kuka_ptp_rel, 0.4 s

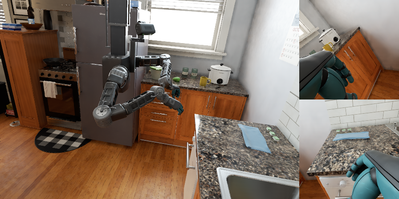R joints -16 63 19 138 58 -62 74, 454 -277 1037, 19 59 -78, 93 -37 -5, 52, tips 15 13 125, 21 80 125, 4 80 125, -12 80 122. L joints 98 10 -105 106 60 -115 137, 482 32 1002, 18 19 -97, -68 -68 -26, 23, tips 14 -28 124, 21 -65 126, 4 -66 125, -13 -66 122. Torso joints 345. Base. Camera 308 -1449 1597, -3 92 -40, 100 6 7

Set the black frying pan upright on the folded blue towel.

R: PTP_REL {A1 0.02, A2 0.03, A3 0.06, A4 -0.08, A5 0.09, A6 0.01, A7 -0.10}
R: GRIP(52.4)
L: PTP_REL {A1 0.00, A2 -0.08, A3 0.02, A4 -0.13, A5 -0.01, A6 0.03, A7 -0.03}
L: GRIP(22.6)
SET_base({forward -125.4, left 16.0, turn_left 2.08})
